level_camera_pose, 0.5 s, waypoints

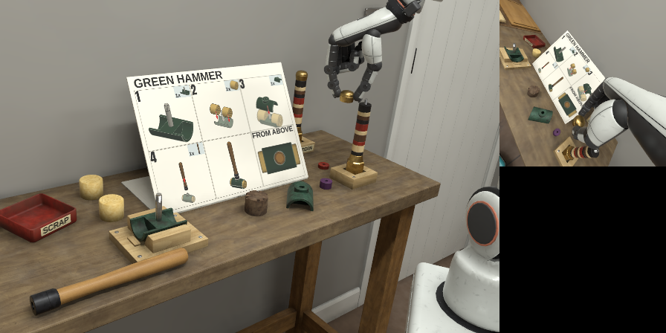R 241 310 1155, -1 100 0, -91 -1 41, 15, tips 22 39 176, 22 86 178, 9 63 89, -14 61 80, -31 60 72. Base. Camera 561, 3 41 91, 100 -7 0
R560577539499600500409499541015t500500500i500500500m500500500r500500500l500500500 B500500500

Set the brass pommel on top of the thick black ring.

R574578554500600500406500533000t501513497i502488496m500500501l501500500
